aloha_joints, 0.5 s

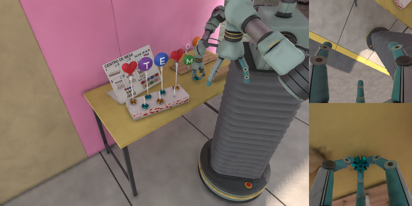R joints 71 56 -122 105 76 -57 93, 367 -337 41, 0 0 -100, 97 -24 0, 37, tips 0 -26 146, 23 13 146, -23 13 146. L joints 151 72 -114 131 -102 132 -63, 277 340 524, 0 1 -100, 26 -97 -1, 142, tips 0 82 146, 71 -41 147, -71 -41 147. Torso joints 495. Base. Camera 398 1048 988, 17 -73 -66, -98 -19 -4
[2.638, 1.257, -1.991, 2.289, -1.785, 2.299, -1.107, 1.00, 0.000, 0.082, 0.146, 0.071, -0.041, 0.147, -0.071, -0.041, 0.147, 1.244, 0.972, -2.130, 1.830, 1.329, -0.994, 1.620, 0.26, 0.000, -0.026, 0.146, 0.023, 0.013, 0.146, -0.023, 0.013, 0.146, 0.495, 0.000, 0.000, 0.000]

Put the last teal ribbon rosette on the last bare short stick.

[2.637, 1.257, -1.992, 2.288, -1.785, 2.298, -1.107, 1.00, 0.000, 0.082, 0.147, 0.071, -0.041, 0.147, -0.071, -0.041, 0.147, 1.319, 1.018, -2.128, 1.912, 1.391, -1.070, 1.631, 0.15, 0.000, -0.021, 0.145, 0.018, 0.010, 0.145, -0.019, 0.011, 0.144, 0.495, 0.000, 0.000, -0.001]
